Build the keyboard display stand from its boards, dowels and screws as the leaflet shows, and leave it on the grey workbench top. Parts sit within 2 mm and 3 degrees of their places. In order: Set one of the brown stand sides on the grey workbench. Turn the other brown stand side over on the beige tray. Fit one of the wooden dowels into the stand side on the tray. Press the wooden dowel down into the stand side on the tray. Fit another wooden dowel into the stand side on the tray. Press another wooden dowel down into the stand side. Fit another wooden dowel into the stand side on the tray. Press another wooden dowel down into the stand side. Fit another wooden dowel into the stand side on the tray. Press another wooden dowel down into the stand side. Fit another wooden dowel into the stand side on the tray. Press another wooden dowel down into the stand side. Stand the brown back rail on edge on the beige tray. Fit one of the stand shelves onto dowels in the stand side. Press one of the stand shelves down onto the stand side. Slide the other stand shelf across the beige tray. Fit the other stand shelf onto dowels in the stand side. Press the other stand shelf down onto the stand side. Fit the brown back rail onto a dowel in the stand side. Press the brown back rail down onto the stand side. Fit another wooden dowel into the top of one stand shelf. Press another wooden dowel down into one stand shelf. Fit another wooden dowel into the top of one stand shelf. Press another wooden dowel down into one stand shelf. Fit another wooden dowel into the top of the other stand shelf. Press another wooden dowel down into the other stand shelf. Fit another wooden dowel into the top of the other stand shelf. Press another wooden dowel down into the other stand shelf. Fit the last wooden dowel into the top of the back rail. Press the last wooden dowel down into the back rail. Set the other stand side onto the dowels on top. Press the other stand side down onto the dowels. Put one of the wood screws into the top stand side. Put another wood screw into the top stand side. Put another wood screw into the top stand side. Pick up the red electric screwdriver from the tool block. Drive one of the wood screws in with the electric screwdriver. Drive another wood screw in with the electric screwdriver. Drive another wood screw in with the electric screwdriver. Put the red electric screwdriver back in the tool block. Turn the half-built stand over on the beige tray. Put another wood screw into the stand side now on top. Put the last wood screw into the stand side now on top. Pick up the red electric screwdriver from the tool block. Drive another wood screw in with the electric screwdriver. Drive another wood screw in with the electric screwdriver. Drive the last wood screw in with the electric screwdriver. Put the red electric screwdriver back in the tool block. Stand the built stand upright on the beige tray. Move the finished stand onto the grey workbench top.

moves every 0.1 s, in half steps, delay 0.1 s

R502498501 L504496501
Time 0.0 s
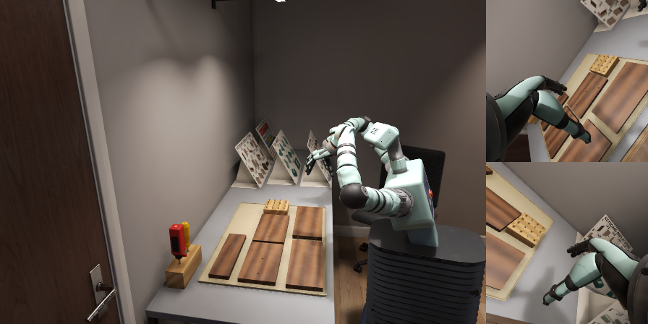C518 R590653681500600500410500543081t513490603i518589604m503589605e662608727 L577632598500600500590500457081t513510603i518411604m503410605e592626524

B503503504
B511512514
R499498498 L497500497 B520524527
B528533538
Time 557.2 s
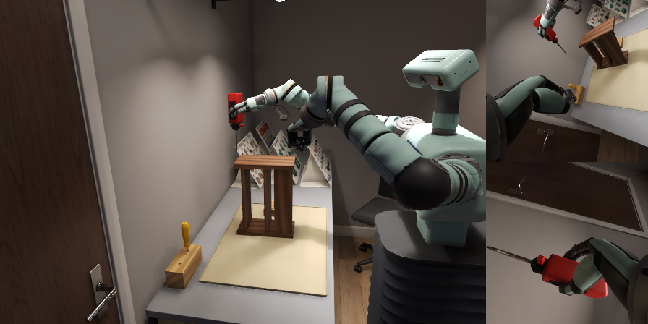C518 R492559554422549540443473422035t498514602i519559606m505563606e589571602 L534572467496600504562505422000t529446586i517465553m505467553e578562387

B501555501
L505496506500500500500 B501551501
B502545500
B502539500
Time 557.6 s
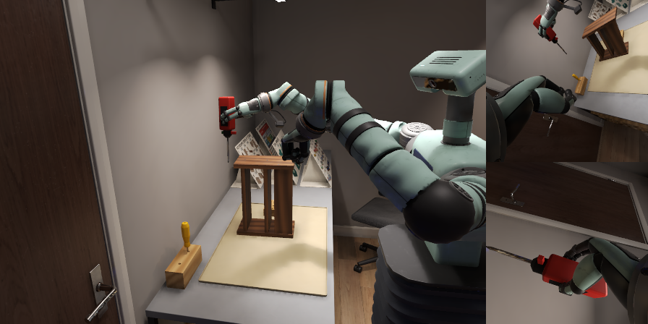C518 R486559529422549540443473422035t498514602i519559606m505563606e583571577 L529572442496600504562506422000t529446586i517465553m505467553e572562363

B501533500
B500525500
B500518500
B500511500
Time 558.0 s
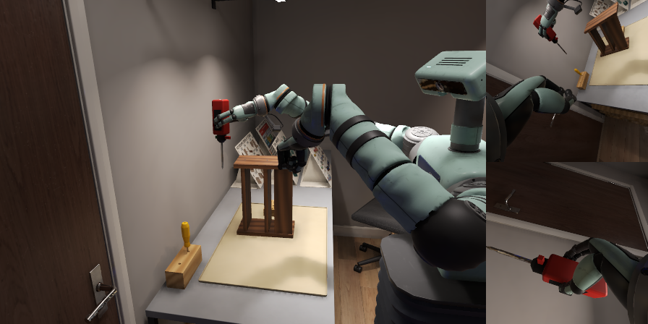C518 R482559514422549540443473422035t498514602i519559606m505563606e579571561 L525572426496600504562506422000t529446586i517465553m505467553e568562347

hold
L504496507
hold
hold
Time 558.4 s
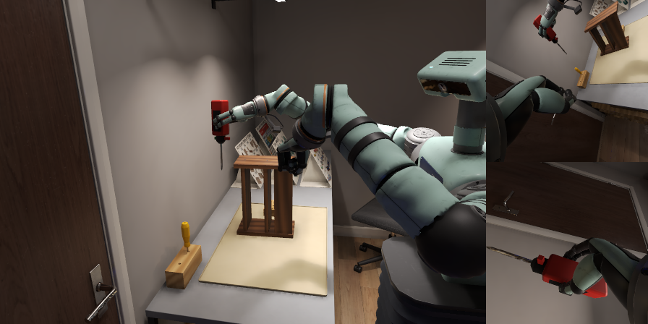C518 R483559513422549540443473422035t498514602i519559606m505563606e579571560 L525572425496600504562506422000t529446586i517465553m505467553e568562346

hold
hold
hold
hold
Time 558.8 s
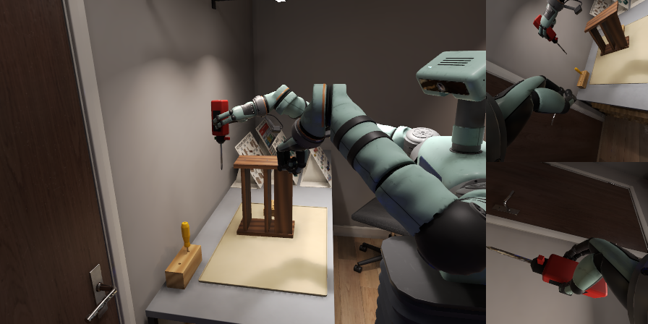C518 R482559513422549540443473422035t498514602i519559606m505563606e579571560 L525572425496600504562505422000t529446586i517465553m505467553e568562345

hold
hold
R504500501 L503500503
R504506499e497516497 L502508501e498510501
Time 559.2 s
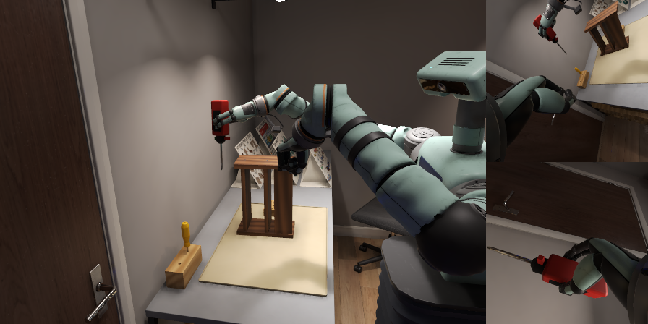C518 R483559513422549540443473422035t498514602i519559606m505563606e579571560 L525572426496600504562505422000t529446586i517465553m505467553e568562345

R502516499e494528498 L502518499e495522503
R502526501e492536498 L502526499e495532503
R502530501e492544500 L502532501e496536501
R504540501e491550502 L502540501e494542500
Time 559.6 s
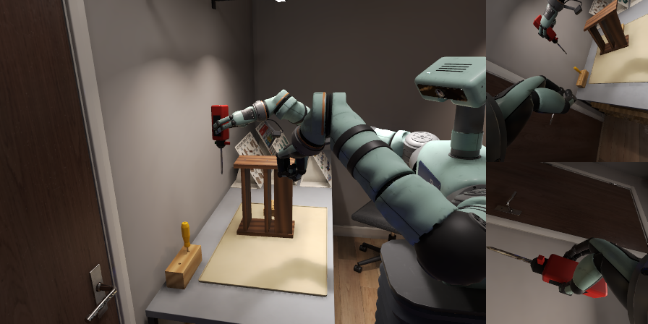C518 R482565513422549540443473422035t498514602i519559606m505563606e577579560 L525577425496600504562505422000t529446586i517465553m505467553e568568345

R504546501500500500500e493552504 L504546501500500500500e494544498
R504544501e491550504 L504546501e494542498
R504536501e491546502 L504538501e494540500
R504530501e491540502 L504532501e491536502
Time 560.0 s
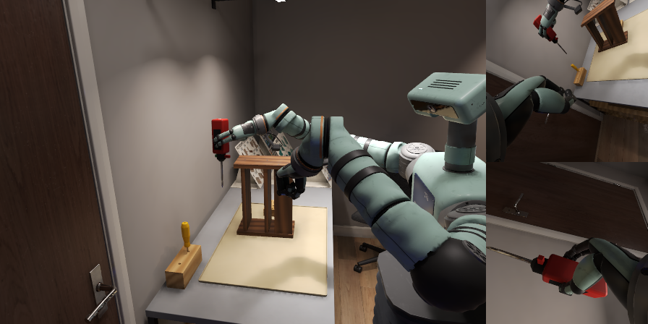C518 R482576513422549540443473422035t498514602i519559606m505563606e576591561 L524588426497600504562505422000t529446586i517465553m505467553e567578344

R504526501e491534502 L504526501e493532502
R504530501500500500500e489540501 L502530501e491536502
R502534501e489544501 L502534501e491538502
R502528501e489536501 L502530501e491534502
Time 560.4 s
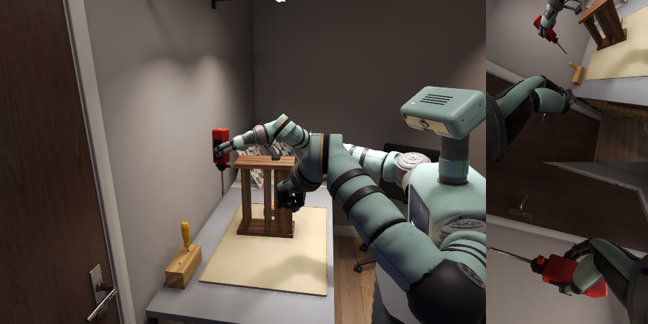C518 R482583513423549540443473422035t498514602i519559606m505563606e575597562 L524595426497600504562505422000t529446586i517465553m505467553e567583344

R504530501e491536504 L504530501e491534502
R504528499500500500500e489536503 L504528501e491534502
R504532499e487542502 L504534501501500498500e491538502
R504536501e487546502 L502536501e489542501
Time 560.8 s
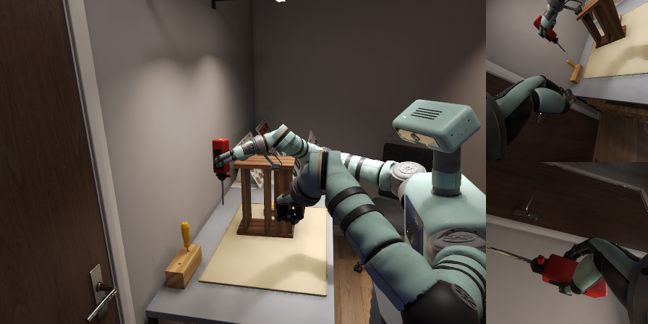C518 R482590513423549540443473422035t498514602i519559606m505563606e573605563 L524603426497600504562505422000t529446586i517465553m505467553e566591344

R502534501e489542503 L502534501e489540501
R502528501e489536503 L504530501e491536502
R504532501e486542504 L504534499e491538502
R504536499e484548504 L504538501e489544501
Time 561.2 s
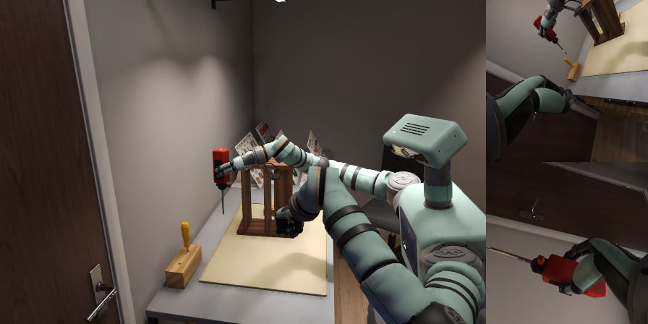C518 R481600513423549540443473422035t498514602i519559606m505563606e570617564 L524612426497600504562505422000t529446586i517465553m505467553e564602343

R504534501e484548504 L502536501e487546502
R504534501e484546504 L502534501e487544502
R504534501500500500500e484546504 L504536501e487544502
R504534501e484546504 L504538499e489544501
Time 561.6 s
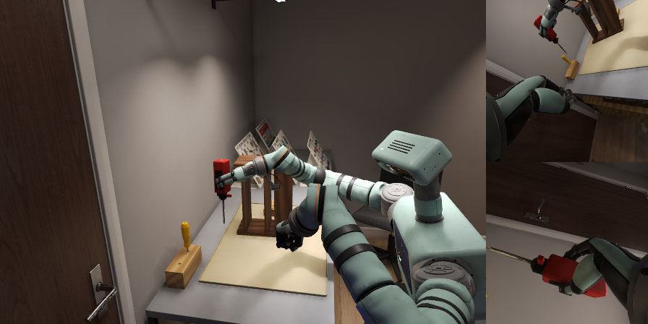C518 R481609513423549540443473422035t498514602i519559606m505563606e567628566 L524621426497600504562505422000t529446586i517465553m505467553e562611343

R504532499e484544504 L504534499e489542501
R504530499e484542504 L504532501e487542502
R504530499e484542504 L504532501e487542502
R506530502e482542503 L504532499e487542502
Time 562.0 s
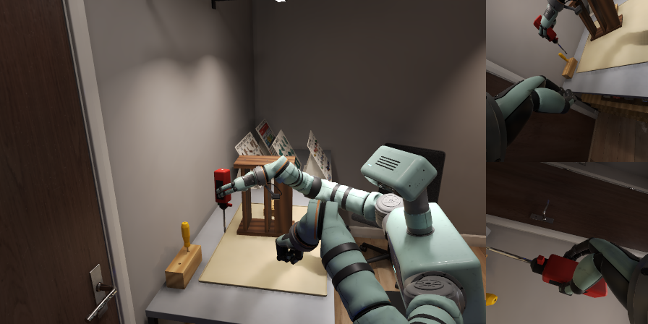C518 R482617513423549540443473422035t498514602i519559606m505563606e563637567 L524629426497600504562505422000t529446586i517465553m505467553e561620343

R506528502e482542505 L504530499e485544502
R506524500e480540503 L506526500499500502500e482546505
R507514498e481534501 L506518500e479542507
R506504500501500502500e487522501 L506510500e484528506
